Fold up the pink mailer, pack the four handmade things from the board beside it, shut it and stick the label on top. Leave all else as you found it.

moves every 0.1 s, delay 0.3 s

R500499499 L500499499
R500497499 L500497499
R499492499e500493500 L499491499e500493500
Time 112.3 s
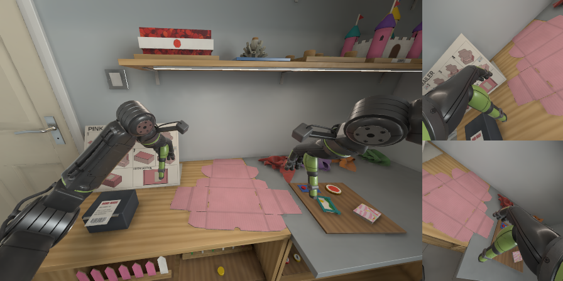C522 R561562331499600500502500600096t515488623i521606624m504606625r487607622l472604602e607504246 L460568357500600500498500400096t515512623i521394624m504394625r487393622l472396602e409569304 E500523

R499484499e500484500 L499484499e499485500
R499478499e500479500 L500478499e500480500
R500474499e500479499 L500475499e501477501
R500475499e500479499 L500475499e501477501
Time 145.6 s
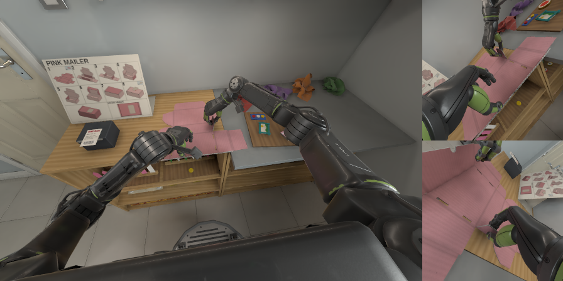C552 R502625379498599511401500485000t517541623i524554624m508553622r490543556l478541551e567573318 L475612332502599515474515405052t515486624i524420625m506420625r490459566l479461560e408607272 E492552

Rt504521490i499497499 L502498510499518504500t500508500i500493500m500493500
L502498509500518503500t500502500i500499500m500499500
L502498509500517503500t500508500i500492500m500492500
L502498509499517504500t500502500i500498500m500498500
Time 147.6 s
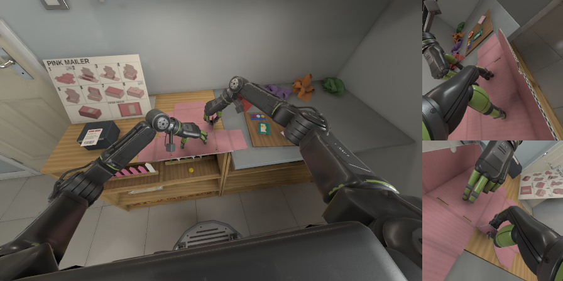C552 R502625379499599512401500485000t517541623i523555624m508553622r490543556l478541551e567573319 L479631349497599514405501470093t515507624i524400626m506399625r490459566l479461560e408597283 E492552

R498493490505502501500t505529485
R499491486509501502500t506530484i498492497m497481488
R500493485513500502500m498482489 Li499499499
R500495485515500503500 Lt500499501
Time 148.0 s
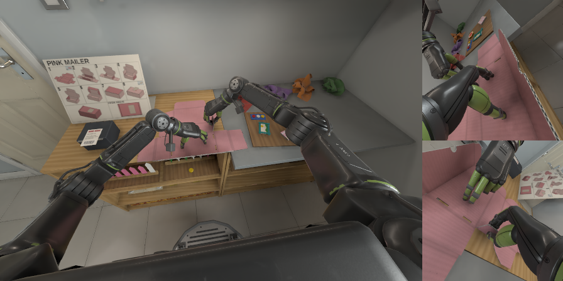C552 R502624379499599514401501486000t516541623i523554624m507553622r490543556l478541551e568573319 L479631349497599514405502470093t515508624i524400626m506399625r490459566l479461560e408597283 E492552

R500496484516500503500 Li499499499
R500497484516500503500 Lt500498501
R500499484515500503500
R500501483515500503500 Li498499500
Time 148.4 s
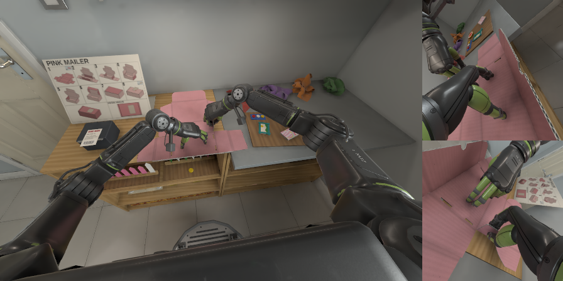C552 R502623374496594534401501487000t515541623i523554624m506553622r490543556l478541551e580575314 L479631349497599514405501470094t515508624i524400625m506399625r490459566l479461560e408597283 E492552

R500504480515500503500
R500506477512499503500 Lt500498500
R500509476508499502500
R500509482504500501500t509531483i499494498m499484490 Li499501500
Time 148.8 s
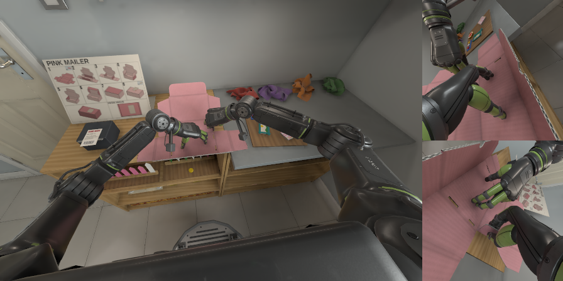C552 R502622370493582557401501487000t515541623i523553624m506552622r490543556l478541551e590578308 L479631349497599514405501470094t515508624i524399625m506399625r490459566l479461560e408597283 E492552

Li499501501
hold
R498504495 Lt501497501
Lm500501500
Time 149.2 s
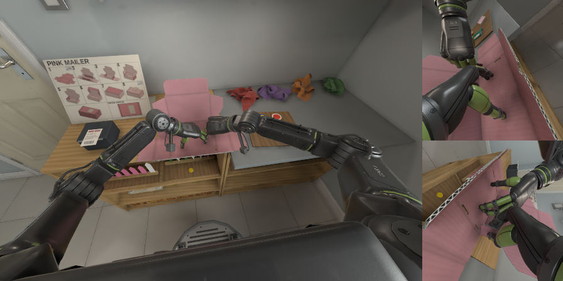C552 R503623364491574567401500487000t515540623i523553625m506552621r490543556l478541551e596582302 L479631350497599514405501470094t515508624i523398625m506399625r490459566l479461560e408597284 E492552

R499501499493500499500 Li499502500
R498498504486501498500 Lt501496501
R498495508482502497500e487483517
R499495509480501497500e485484517
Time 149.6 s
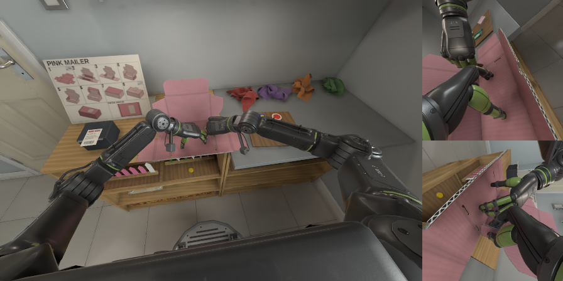C552 R503624364491575566401500487000t515540623i523553625m505552621r490543556l478541551e596582302 L479631350497599514405501470094t515508624i523399626m506399625r490459566l479461560e408597283 E492552

R500496509480500498500e482488516 Lm501501501
R499497508480500498500 Li500503501
R499498509481500498500
R499498508481500498500t508529485m499486492
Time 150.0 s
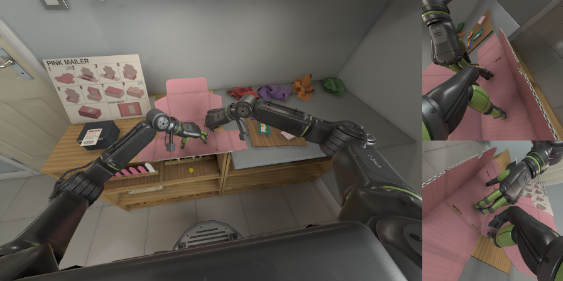C552 R503622368495589545401501488000t515541623i523553625m506552621r490543556l478541551e591576309 L479631349497599514405501470094t515508624i523398625m506399625r490459566l479461560e408597284 E492552

R499498505486500499500t504514495i499497499m500493497
Rt500499500i500501500m499500500 Lt500495502i499503501
R500499499498500500500t500498500i500503500m500502500
Rt500498499i500504500m500503500
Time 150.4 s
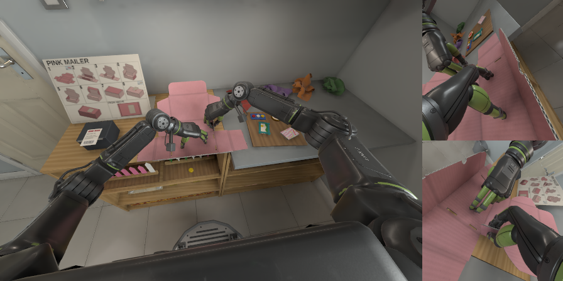C552 R502621371498598519401500487000t516541623i523554625m506552621r490543556l478541551e581573315 L479631350497599514405501470094t515508624i524399625m507399625r490459566l479461560e408597283 E492552

Ri500503500 Lt500497501m499502501
Rt500498499i500503500m499502500 Lt500494502i500503501m500504501r500500499l500500499
Rt500491501i500508500m500507502r500498504l500500503 Lt500490502i500505501m500506500r500500497l501500497
Rt501490501m500508503r500499503l500499503 Lt500488502i500506501m500507500
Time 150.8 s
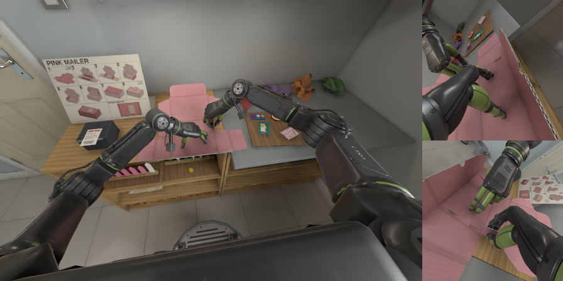C552 R502621371498599516401500487004t515537623i523557625m506555622r490543556l478541551e579573316 L479631350497599514405501470093t515507625i524399626m507399625r490459566l479461560e408597283 E492552

Rt501490501m501507503r500498507l501498506 Lr500500497l501500497
Rr500499504l500499504 Lt500490502m500503501r500500497l501500497
Rm500502501r500500504l500500503 Lt501493501i500505501m500500501
Rr500500502l500500502 L498511498t501496501i500503501m500499501r500500497l500500498
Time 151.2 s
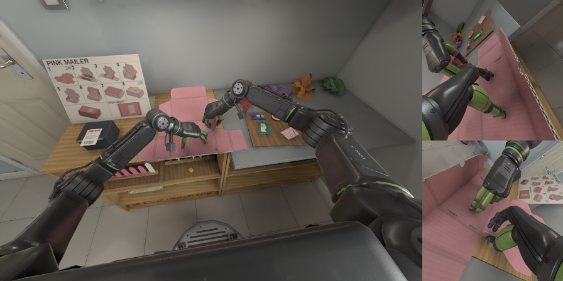C552 R502621371497599516401500487021t515528624i523564625m506562624r490542559l478541553e579573316 L479631350497599514405501470091t515506625i524399625m507403625r490459563l479461557e408597284 E492552

Rt500501500m500501500r500500502 Lt501497500m500498500r500499498l500499499
Rt500502500 Lt501498500i500502500l499499500
Rt500503500r500499501l501500501 Lm500497500r500499501
Rt500504500r500499501 Lt501499500r500500502l500500502
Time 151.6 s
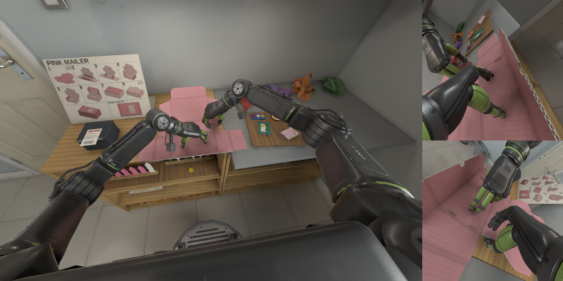C552 R502621371497599516401500487027t515523624i523565625m506565625r490541564l478540558e579573316 L479630350496599514405501470090t514506625i524399625m507404625r490459560l479461554e408597284 E492552

Rt500504500 Lt501499501r500501503
R500500500r500500501 L498511498499500502500l501501502
Rt500503500 Li500502501r500500502
R500500500 Lm500497500l500500502
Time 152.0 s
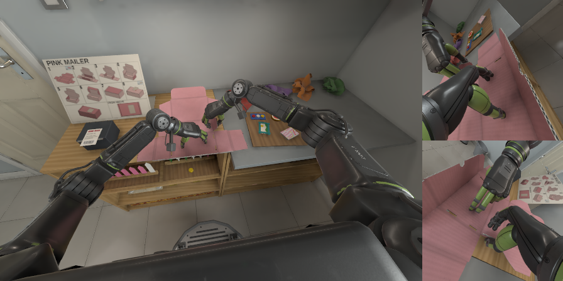C552 R502621371497599516401500487025t515526624i523565625m506565625r490540565l479540559e578573316 L479631350496599514405501470090t514506624i524398625m507403625r490459561l478460555e408597284 E492552

Lt501500500r500500501
Lr500500501l500500501
R500499502 Lt501499500
R500498507497500499500
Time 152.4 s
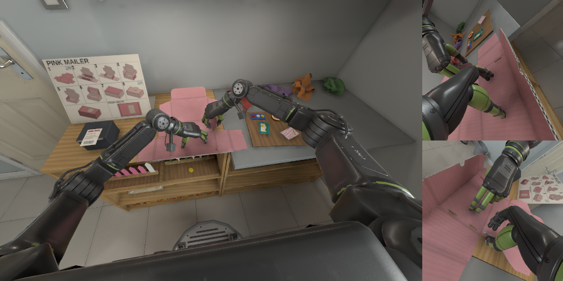C552 R502621371497599516401500487022t515528625i523565625m506565625r490540566l479540559e578573316 L479631350497599515405501470091t514506625i524399625m507401625r490459563l479460558e408597284 E492552

R500496512495500499500
R500495514495501499500
R501496513495501499500 Lt501499500i500501500
R501497507t499501499
Rt499500499
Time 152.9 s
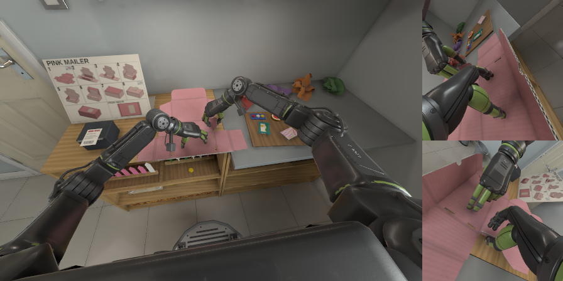C552 R502621373498599512401500487022t515528625i523565625m506565625r490540566l479540559e575572317 L479631350497599514405501470092t514506624i524399625m507400625r490459564l479461558e408597284 E492552

hold
Ri500499500m500499500
Rt501511497i500496499m500495498r500500499l500500499
Rt503526491i499489496m499488495r500500497l500500498
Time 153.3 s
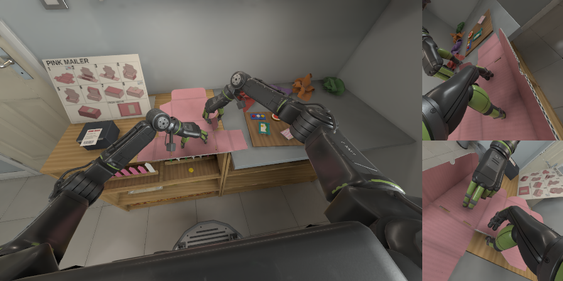C552 R503620377499600508401500488022t515529624i523565625m506565625r490540566l479540559e570571319 L479631349496599514405501470092t514507624i524399625m507400625r490459564l479461558e408597284 E492552

Rt505537483i498483494m499483492l500500497
Rt504528486i498487495r500500497 Lr500500501
Rt502517492i499491497m500490496r500500497l501501498
Rt502518491i498489496m500489495r500500497l501501498
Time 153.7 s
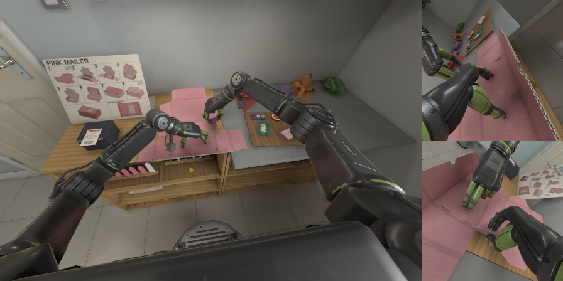C552 R503620377499600508401500488000t516543620i523558623m506558622r490540564l479540558e570571319 L479631349496599514405501470092t514507624i524399625m506400625r490459564l479461558e408597284 E492552

Rt503523487i498486495m499486494r500500497l500501498
Rt504526485i498485494m498485493r500500497l500500498
Rt504529483i498483493m498483492l500500498
R501500500500500500500m500482491r500501498l500500498
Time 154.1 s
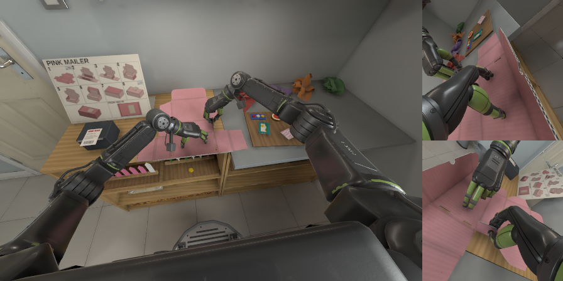C552 R503620377499600508401500488000t516545620i523557623m507557622r490540561l479540555e570571319 L479631349496599514405501470092t514507624i524399625m506400625r490459565l479461558e408597284 E492552

Rt505530482i497482492r500501498l500501498
hold
hold
R501499493508500501500r499501499
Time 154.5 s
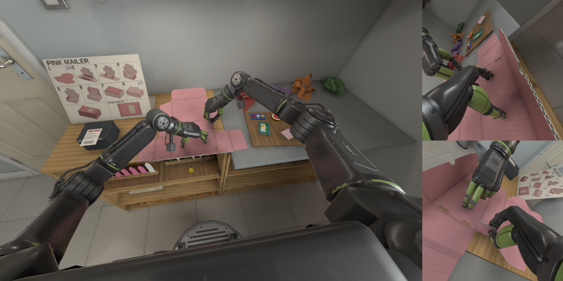C552 R503619377499600508401500488000t517544620i523556623m509556623r490541558l479541552e570571319 L479631349496599514405501470092t514507624i524399625m506400625r490459565l479461558e408597284 E492552

R500498486516500502500
R500498482518501502500
R499499482518501503500r500502499e533503485
R500501483518500505500e531504484
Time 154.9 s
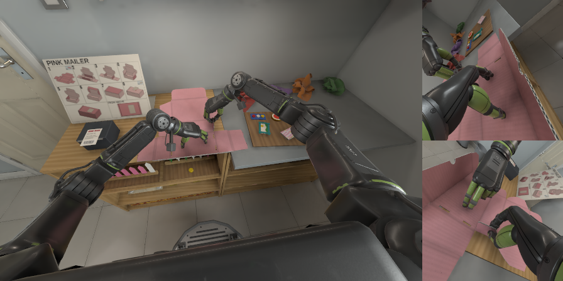C552 R503619376498599513401500487000t516544620i520556623m508556623r490541557l478542551e573571318 L480631349496599514405501470092t514507624i524399625m507400625r490459565l479461558e409597284 E492552

R500503483517500506500
R501505481517501506500
R501508480516501507500
R501512479514500507500
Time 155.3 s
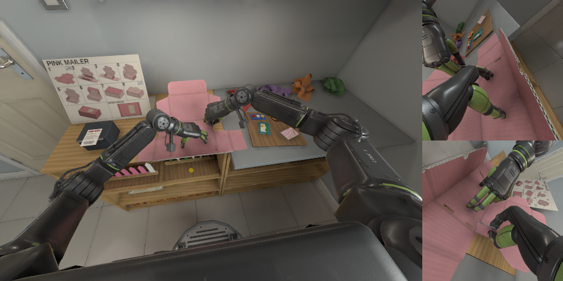C552 R503619370494592540401499488000t516544621i520556623m508555623r490543556l478542551e588573311 L479631350496599514405501470092t514507624i524399625m506400625r490459565l479461558e408597284 E492552

R501514480510500506500m497482490
R500511486505500504500
R500507493
hold
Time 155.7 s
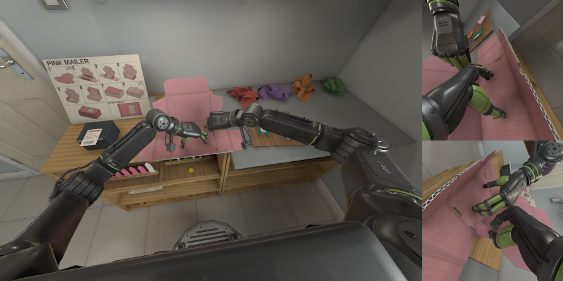C552 R503620364486578561401492488000t515544620i520556624m508556623r490543556l478542551e598579303 L479631350496599514405501470092t514507624i524399625m506400625r490459565l479461558e408597284 E492552

hold
R500506497498501499500
R500508496497501498500
R501510495496501498500
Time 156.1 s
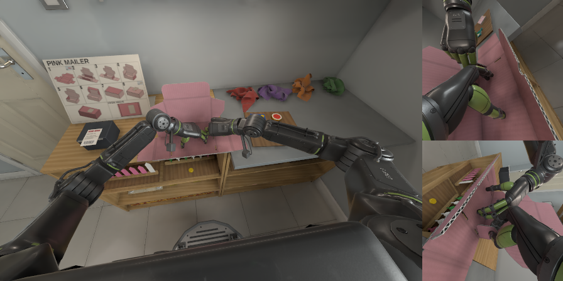C552 R503622361484573566401489488000t514545620i519556624m505556623r490543556l478542551e600582299 L479631350496599514405501470092t514507624i523399625m506400625r490459565l479461558e408597284 E492552

R501511496496501499500 L496508499t501496501i500504501m500502501
L487493499498502502500t501493501i500506501m500504500r500500498l500500499
R500509498497500498500 L477475498499504502500t501489502i500509502m500508501r499500497l500500498
R500507499498500498500 L476459498t501476501i500514501m500514499
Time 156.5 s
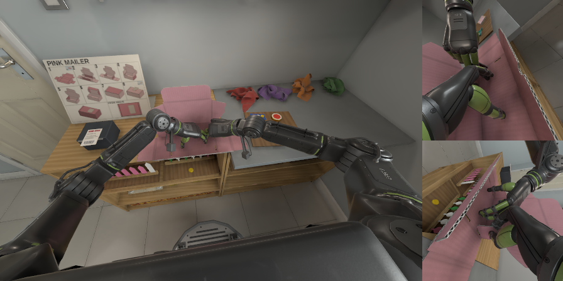C551 R503623360485575565401490489000t513545620i519556624m505556623r490543556l478542551e600582299 L479631350496599515405501470092t514506624i523398625m506400625r490459565l479461558e408597284 E492552

R500507499498501498500 L479455496t501472499i499515501m500515499r500500497l501499498
R497508500497507497500 L481460495499499499500t500506498i500498499m500503500r500501504l501500503
R493508501497513496500 L482468495499496497500t500510499i501503499m500502501
R491508501497516496500t508530482i501482491m500483491 L484481494500492493500t500509499i501497499r500500504
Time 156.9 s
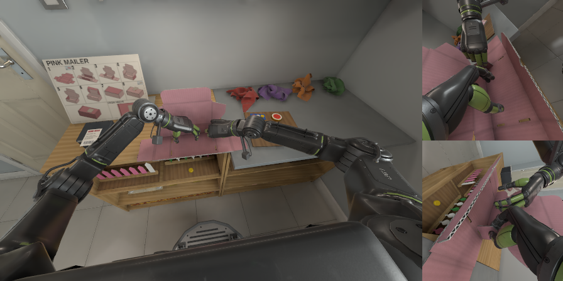C552 R503624359486576564401491489000t513545620i519556624m505555623r490543556l478542551e600582299 L470616348495599514404499474053t515482626i523414627m506414625r490459562l479460556e401590284 E492552

R491509501496517496500 L486492493501488489500t500497499i500497499m500503499
R491510501496517495500 L487498493501486488500t501480498i499504500m500511498r500499498l500500499
R491510501496516495500t506532481i495484492m500485492 L488498493500486488500t500497500i500504500m500504500r500500501l500501500
R494510501497510497500 L488499492500487488500r500500501
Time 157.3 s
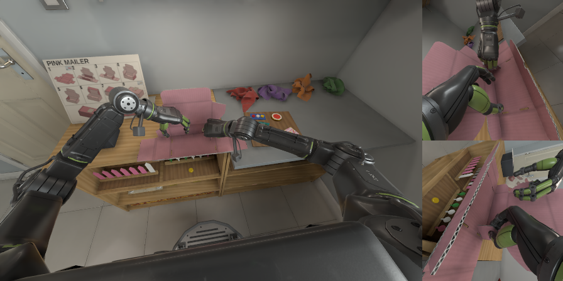C552 R501624360500577563400494507000t515544620i523556624m505554622r490543556l478542551e594588300 L463607346502599514406506465061t515491625i524413626m506416626r490460566l479461559e396588282 E492552

L487499492501487488500t499505501i501504500m500499501r500500501l500500501e483505470
R501509500 L487499492501486488500t500501500
L488499492500486488500t500498500i500504500m500502500
L488499492500487488500t500495499m500503499
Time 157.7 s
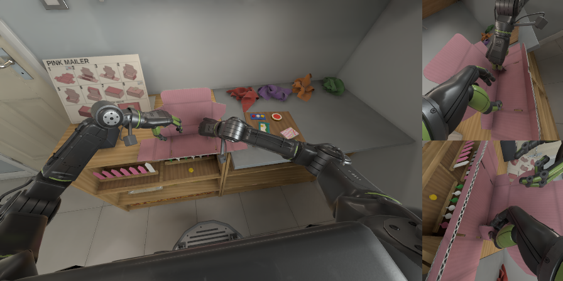C552 R498624360515578560403499525000t513544621i521556624m503553622r490543556l478542551e586593302 L459606343517597517419523447052t515485625i524416626m506421625r490460566l479461559e389592270 E492552

L487498492501487489500t501487498i499506499m500506499r500500497l500500498
L488498492501486489500t500498500i500505500m500502500r500501500l501500500
L488500491501486488500t500496500i500504500m500503500r500500499l500500499
L487504486500487488500t499505501m500499501r500500501l500500501
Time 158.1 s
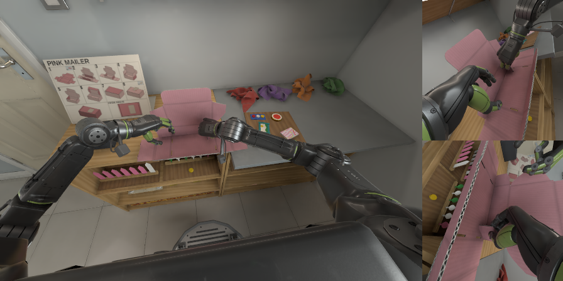C551 R498624360515578560403499525000t513544621i520556624m502553622r490543556l478542551e585593303 L453606339530593523437537432045t515482624i524421626m506424625r490460566l479461560e383594256 E492552

L486509481500487488500t500501500
L486510478501486489500t500503500m500500501r500500501
L485511477501486489500t500501500i500501500m500501500
L485511477501487488500
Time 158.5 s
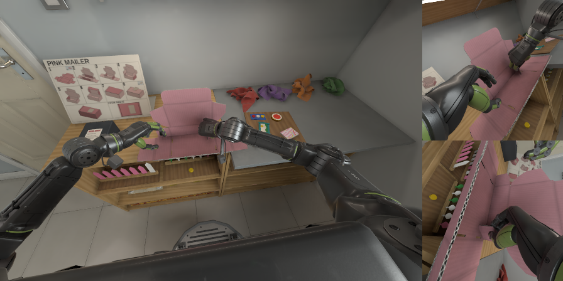C551 R498624360515578560403499525000t513544621i520556624m502553622r490543556l478542551e585593303 L448606334541586531460547421038t515479624i524426626m506426625r490460565l478461559e379595242 E492552

L485512478500487488500t500499500m500501499
L485513478500486488500t500494499i500503499m500503499r500500499l501500499
L487514481500487489500t500500501i500501500m500501500r500499500l501500500
L497519493500490492500t500501500r500500501
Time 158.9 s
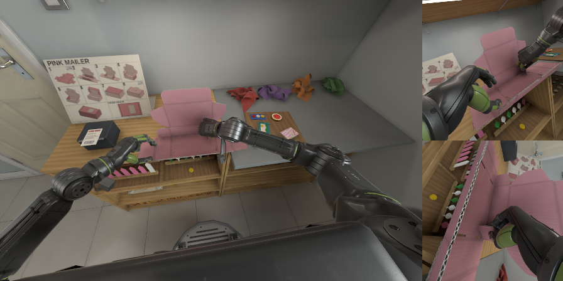C551 R498624360515578560403499525000t513544621i520556624m502553622r490543556l478542551e585593303 L441610324548577542487554417039t515480624i524426626m506426625r490460566l478461560e380596221 E492552

L508523505500494496500r500500501
L509516508
hold
hold
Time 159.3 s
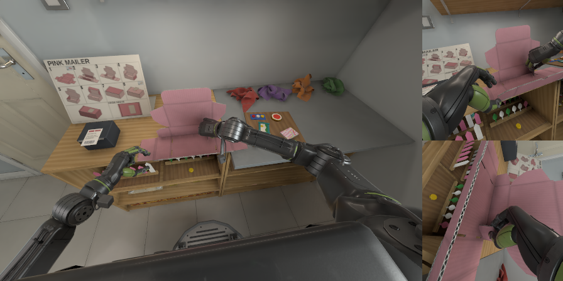C551 R498624361515578560403499525000t513544621i520557624m502554622r490543556l478542551e585593303 L438617319551570551509554416037t515479624i524427625m506428625r490460566l479461559e390602204 E492552

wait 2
L501500502
L502500503500500499500
L501500503
hold
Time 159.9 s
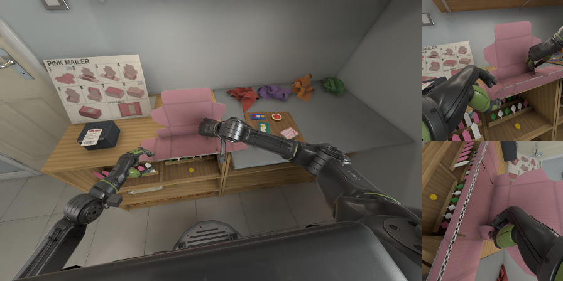C551 R498624360515578560403499525000t513544621i520557624m502554622r490543556l478542551e585593303 L440620320551569551509554417037t515479624i524427625m506428625r490460566l479461560e394607204 E492552

hold
L505506505499499500500t500499500i500501500
L508511509498499500500
L510514511t500495499i500503499m500502499r500500499l500500499
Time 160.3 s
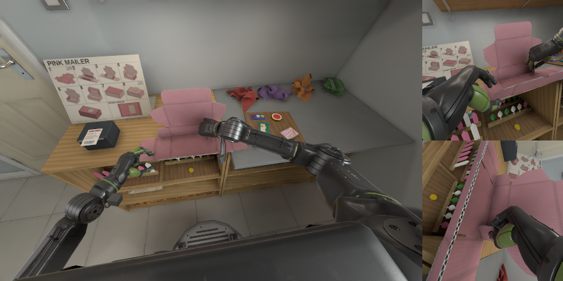C551 R498624360515578560403499525000t513544621i520557624m502554622r490543556l478542551e585593303 L440620321551569551510554417037t515479624i524427625m506428625r490460566l479461560e394607205 E492552

L509513511499500500500t500500501i500501500m500501500l499500500
L506508507499500500500t500497500i500502500m500502500l500500499
L502502503t500501501i500499501m500500501l500500501
Li500499500r500500501
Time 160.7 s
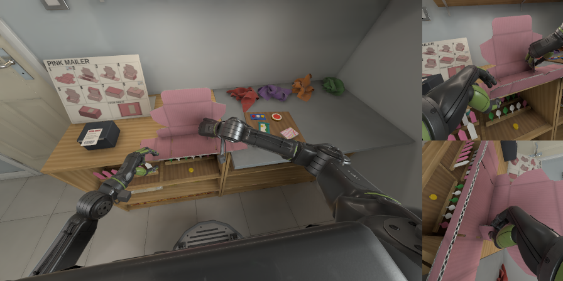C551 R498624360515578560403499525000t513544621i520557624m502554622r490543556l478542551e585593303 L443625324551570550511553416033t515477624i524429625m506429625r490460566l479461559e398611207 E492552

Lt500496500i500505500m500505500
Lt501489498i500506499m500505499r500500499l500500499
Lt500496500i500504500m500504500r499500500l501500500
Rt507531482i500482492 Lt501489497i499505498m500505498r500500499l500500499
Lt499499500i500504500m500504500r500500501l500500501
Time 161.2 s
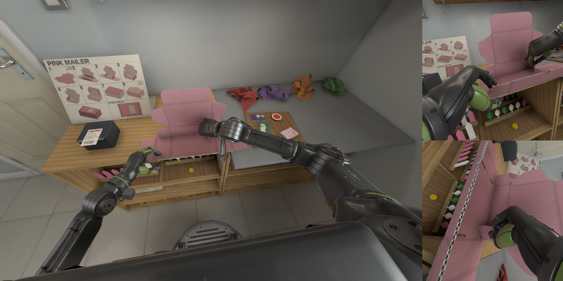C551 R498624360515578560403499525000t513544621i520557624m502554622r490543556l478542551e585593303 L444626325551570550511552415032t515477625i524430626m506430626r490460566l479461560e400613209 E492552

Lt499498501m500504501
Lm500503501
Lt500501500i500499500m500501500
Lt501488496i499506498m500506497r500500498l501500498
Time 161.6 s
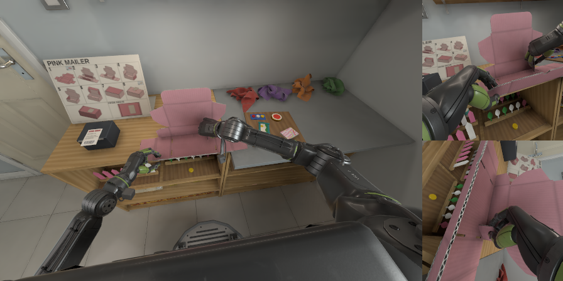C551 R498624361515578560403499525000t514543621i525556624m502553622r490543556l478542551e585593303 L444626325551570550511552415014t516466623i523437624m506437624r490460566l479461559e400613209 E492552

Lt500499500i500502500m500501500r500500499l500500499
Rt506532480i493482491 Lt501494499i500502500m500503499r500500499l500500499
Lt501489496i499504499m500505498r500500497l500500498
Lt502479491i498509496m499510495
